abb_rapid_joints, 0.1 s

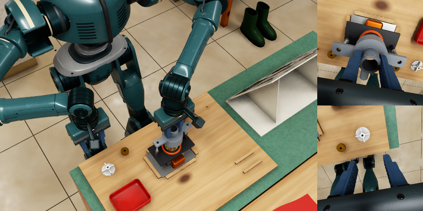R joints 90 54 -85 114 -88 95 -119, 412 -219 169, 0 0 -100, -1 -100 0, 46. L joints 108 6 -113 71 -65 77 59, 514 -1 175, 0 0 -100, -1 -100 0, 31. Torso joints 457. Base. Camera 959 -367 1103, -48 34 -81, 57 82 0
T_ROB_R: MoveAbsJ [89.6,54.3,-84.7,114.5,-88.0,94.7,-119.2], vmax, fine, tool0;
T_ROB_R: g_MoveTo 46.3;
T_ROB_L: MoveAbsJ [108.4,5.7,-113.2,71.4,-65.4,77.0,58.7], vmax, fine, tool0;
T_ROB_L: g_MoveTo 31.1;
Set_torso [456.7];
Set_base [0.0,0.0,0.0];

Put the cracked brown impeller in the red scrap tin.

T_ROB_R: MoveAbsJ [89.3,48.5,-84.8,111.1,-88.6,94.6,-116.9], vmax, fine, tool0;
T_ROB_R: g_MoveTo 55.8;
T_ROB_L: MoveAbsJ [110.8,8.6,-112.3,73.6,-64.5,78.9,58.1], vmax, fine, tool0;
T_ROB_L: g_MoveTo 21.9;
Set_base [-0.1,-0.2,0.0];
